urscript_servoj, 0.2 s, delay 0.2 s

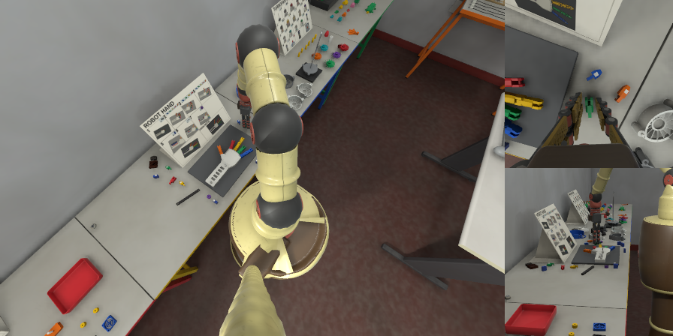R joints 40 35 36 78 0 30 -67, 492 -387 33, 0 0 -100, 45 -89 0, 28. Torso joints 255. Camera 16 140 974, 26 -31 -91, -77 -64 0
servoj([0.6989, 0.6168, 0.6318, 1.3660, -0.0018, 0.5242, -1.1652])
rq_move(202)
set_torso([0.255])

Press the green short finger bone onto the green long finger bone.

servoj([0.6999, 0.6341, 0.6359, 1.3560, -0.0019, 0.5123, -1.1660])
